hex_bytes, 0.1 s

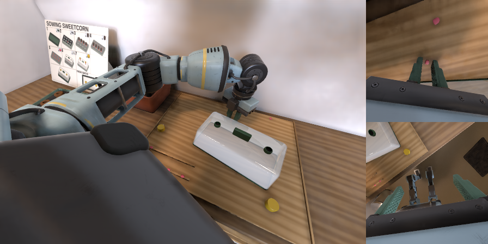R 239 140 -37, 0 100 0, 70 0 -72, 110. L 198 391 371, 0 100 0, 59 0 -81, 20. Base. Head 46 48. Camera 411, 0 74 67, 100 0 0

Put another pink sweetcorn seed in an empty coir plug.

800800800800800800000800800800800800800D7C800800800800800
